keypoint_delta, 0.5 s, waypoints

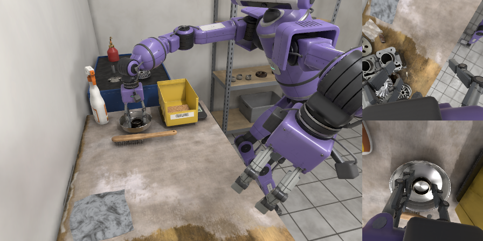R -223 556 911, 0 100 0, 98 0 21, 54. L 155 361 348, -30 93 23, 60 0 80, 128. Camera 592, -2 53 85, 100 3 0

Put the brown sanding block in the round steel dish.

R500502500488500498512500503 L500500500501499500501500500
